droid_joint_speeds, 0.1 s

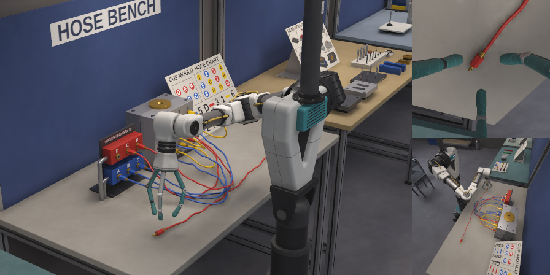R joints 64 18 -82 117 72 -85 -82, 394 140 66, -12 26 -96, -99 2 13, 59, tips 0 -36 200, 32 18 200, -31 18 200. Torso joints 426. Base. Camera -831 1565 1159, 54 -74 -40, -80 -60 0

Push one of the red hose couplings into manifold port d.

[-0.10, 0.00, -0.10, -0.05, -0.14, 0.09, -0.03, 0.79, 0.000, 0.051, 0.000, -0.034, -0.022, 0.000, 0.035, -0.013, 0.000, 0.000, 0.000, 0.000, 0.00]
